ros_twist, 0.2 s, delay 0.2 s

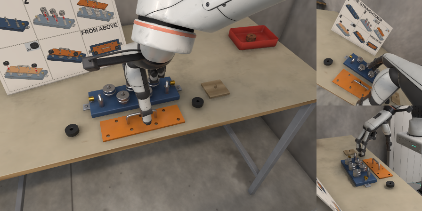R 552 249 101, 1 0 -100, 100 -8 1, 124, tips 22 -5 177, 33 139 178, 9 142 177, -14 57 94, -30 56 85. Camera 139 359 507, 65 -25 -72, -36 -93 0

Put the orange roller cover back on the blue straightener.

twist: {linear: {x: -0.002, y: 0.002, z: -0.021}, angular: {x: 0.00, y: 0.00, z: 0.00}}
gripper: {position: 0.089}
thumb: {thumb_x: 0.004, thumb_y: 0.031, thumb_z: 0.002}
index: {index_x: -0.001, index_y: -0.034, index_z: -0.001}
middle: {middle_x: 0.000, middle_y: -0.032, middle_z: -0.001}
ring: {ring_x: 0.000, ring_y: 0.000, ring_z: 0.000}
little: {little_x: 0.000, little_y: 0.000, little_z: 0.000}
